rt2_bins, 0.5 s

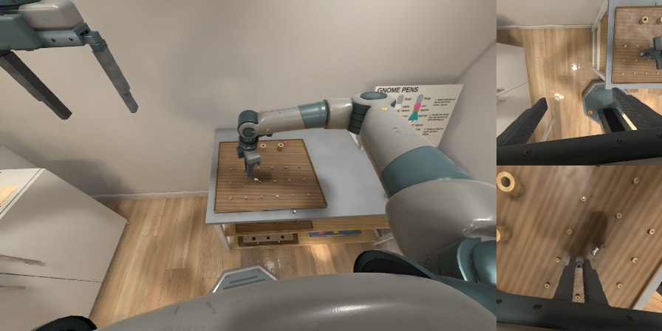R 552 -93 862, 0 0 -100, -99 -14 0, 15. L 504 251 1249, 0 0 -100, 0 -100 0, 128. Base. Camera 130 -13 1457, 61 -11 -79, -18 -98 0

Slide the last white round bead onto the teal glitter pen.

0 120 89 139 128 128 128 231 128 128 128 128 128 128 0 128 128 128
